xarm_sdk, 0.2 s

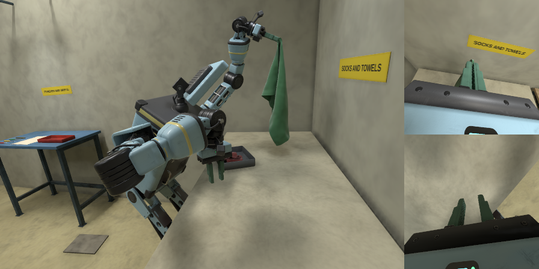R 418 -246 981, 0 0 -100, -61 -79 0, 28. L 516 382 1476, 87 15 -47, 18 -98 0, 3. Base. Camera 702 -815 1326, -48 84 -28, 88 47 -9
right.set_servo_cartesian([418.4, -245.6, 981.1, 179.9, 0.0, -37.4])
right.set_gripper_position(217)
left.set_servo_cartesian([515.7, 381.8, 1476.3, 179.8, -62.0, 10.3])
left.set_gripper_position(20)
base.move(0.0, 0.0, 0.0)

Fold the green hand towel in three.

left.set_servo_cartesian([515.7, 381.8, 1476.5, 179.7, -62.0, 10.5])
left.set_gripper_position(0)
base.move(0.0, 0.1, 0.0)
